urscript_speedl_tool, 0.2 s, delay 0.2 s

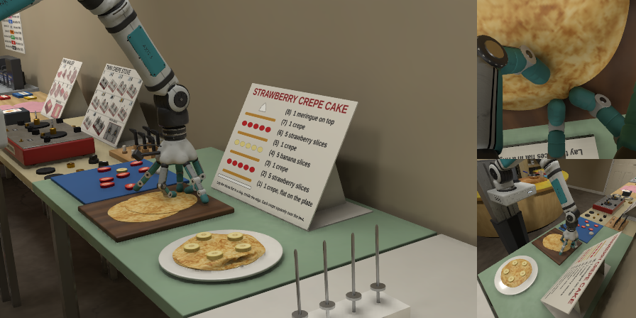R -182 530 1644, 0 100 0, 57 1 82, 27, tips 0 -23 132, 113 -37 129, 12 16 133, -12 17 133, -113 -36 129. Base. Camera 544, -2 26 97, 100 6 0

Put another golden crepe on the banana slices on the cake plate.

speedl(in_tool([0.000, -0.016, 0.001, 0.00, 0.00, 0.00]), a=5)
rq_move(223)
set_thumb([0.000, 0.000, 0.000])
set_index([0.000, 0.000, 0.000])
set_middle([-0.008, -0.011, 0.001])
set_ring([0.009, -0.011, 0.001])
set_little([0.000, 0.000, 0.000])
set_base([0.000, 0.000, 0.00])
